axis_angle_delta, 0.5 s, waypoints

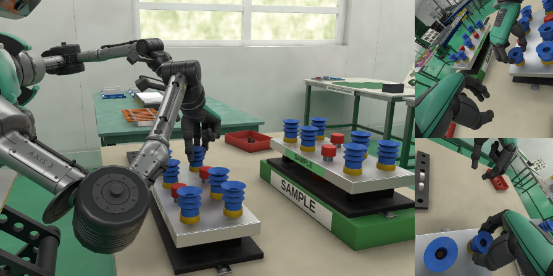R 483 -30 113, -1 0 -100, 64 77 0, 35, tips 15 19 125, 24 68 126, 6 70 126, -10 40 66, -22 39 60. L 500 142 164, 5 -5 -100, -67 74 -7, 24, tips 15 -27 125, 23 -66 125, 6 -67 125, -10 -40 66, -22 -39 59. Base. Camera 244 -836 373, 31 92 -26, 95 -32 0

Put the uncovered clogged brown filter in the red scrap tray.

right position: 0.0 0.0 2.0; rotation: -0.47 -0.18 -0.87 0.9; gripper: 1.6; thumb: 0.3 3.7 -1.3; index: -0.2 -1.8 -0.6; middle: -0.1 -1.7 -0.7; ring: 0.0 0.0 -0.5; little: 0.2 0.1 -0.5
left position: 0.0 0.0 0.0; thumb: 0.0 0.0 0.0; index: 0.0 0.0 0.0; middle: 0.0 0.0 0.0; ring: 0.0 0.0 0.0; little: 0.0 0.0 0.0
